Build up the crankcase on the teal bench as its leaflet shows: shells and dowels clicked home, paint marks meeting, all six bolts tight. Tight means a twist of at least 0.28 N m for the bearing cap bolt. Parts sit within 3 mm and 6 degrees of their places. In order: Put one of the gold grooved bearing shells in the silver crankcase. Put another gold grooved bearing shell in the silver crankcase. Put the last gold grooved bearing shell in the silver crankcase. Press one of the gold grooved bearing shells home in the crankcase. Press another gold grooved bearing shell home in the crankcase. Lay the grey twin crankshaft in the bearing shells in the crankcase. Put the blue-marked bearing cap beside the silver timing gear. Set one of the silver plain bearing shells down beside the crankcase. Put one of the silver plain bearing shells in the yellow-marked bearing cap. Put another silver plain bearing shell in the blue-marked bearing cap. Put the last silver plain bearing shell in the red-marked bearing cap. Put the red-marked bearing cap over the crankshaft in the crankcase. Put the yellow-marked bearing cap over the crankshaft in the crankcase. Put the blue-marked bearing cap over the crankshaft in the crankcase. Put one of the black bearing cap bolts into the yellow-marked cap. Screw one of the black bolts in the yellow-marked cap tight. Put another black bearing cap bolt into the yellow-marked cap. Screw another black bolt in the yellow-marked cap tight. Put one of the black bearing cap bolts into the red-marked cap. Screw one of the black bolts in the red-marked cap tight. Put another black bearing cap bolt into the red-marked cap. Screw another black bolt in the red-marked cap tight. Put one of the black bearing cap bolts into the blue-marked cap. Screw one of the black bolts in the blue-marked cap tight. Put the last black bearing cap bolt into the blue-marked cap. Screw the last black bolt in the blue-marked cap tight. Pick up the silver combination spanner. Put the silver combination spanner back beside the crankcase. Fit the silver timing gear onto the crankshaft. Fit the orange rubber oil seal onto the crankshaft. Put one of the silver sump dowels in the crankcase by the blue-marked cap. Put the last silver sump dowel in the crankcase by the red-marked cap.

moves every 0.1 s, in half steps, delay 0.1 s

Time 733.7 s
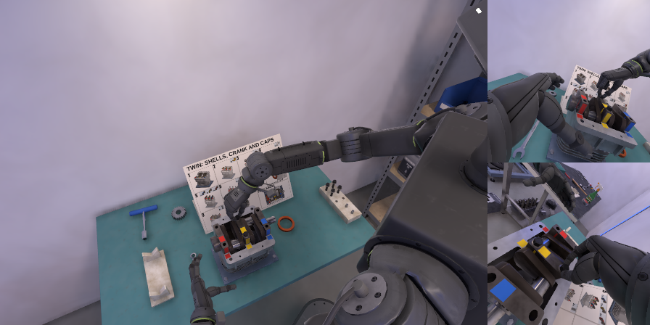C546 R482688369500600500415500447002t510530604i515551605m506538558r492534552l482533548e573636396 L468687324550535579578520441081t512525595i518396595m503396596r490396593l476399575e473619234

Rt502499500i499501500
Rt501496500i499504500
Rt501496500
Rt498497500i503502500
Rt492500500i507500500
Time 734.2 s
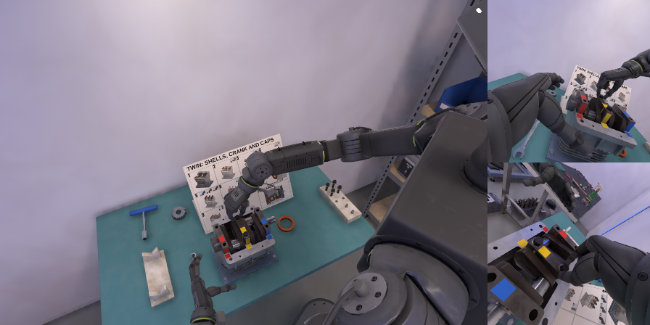C546 R482688370500600500415500447007t513526605i513554605m506538558r492534552l482533548e573636396 L468687324550535579578520441081t512525595i518396595m503396596r490396593l476399575e473619234

Rt489503500i510497500
Rt490505499i509495499
Rt497507499i504494499
Rt504509499i498492498
Rt508510499i494490498
